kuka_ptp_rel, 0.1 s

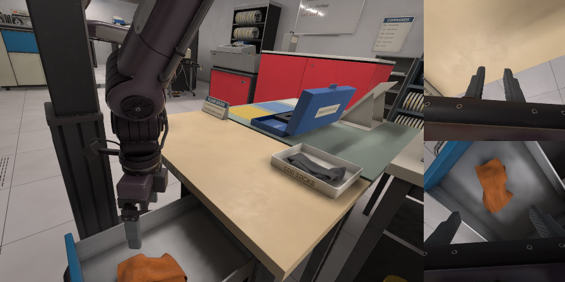R joints -35 70 -74 106 23 -31 -70, -52 -317 208, 0 0 -100, 62 79 0, 108. L joints -31 26 4 119 -62 -67 -51, 285 259 310, 15 3 -99, -82 56 -10, 28. Torso joints 877. Base. Camera -154 -623 530, 59 69 -42, 78 -62 8

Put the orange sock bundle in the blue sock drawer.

END
